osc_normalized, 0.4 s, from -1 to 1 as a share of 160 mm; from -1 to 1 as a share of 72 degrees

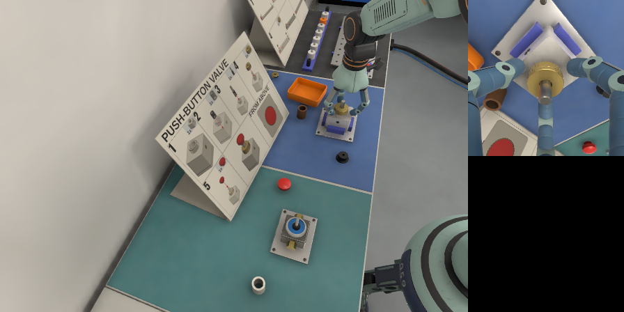R 184 -447 80, 0 0 -100, -2 100 0, 50, tips 0 -33 147, 28 16 147, -29 16 147. Base. Camera 391 218 723, 12 -59 -80, -99 -9 -8

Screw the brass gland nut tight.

[0.000, 0.000, 0.000, 0.000, 0.000, 0.000, 0.46, 0.000, 0.041, 0.000, -0.026, -0.013, 0.000, 0.032, -0.012, 0.000, 0.000, 0.000, 0.000]
